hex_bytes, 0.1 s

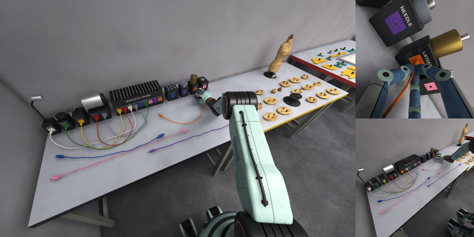R 147 634 830, -40 18 90, 72 -54 43, 3, tips 0 -10 148, 8 4 147, -9 5 148. Base. Camera 681, 0 75 67, 100 0 0

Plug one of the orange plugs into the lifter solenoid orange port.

800800800800800800FFF8008137F08008008008167F57EF800800800
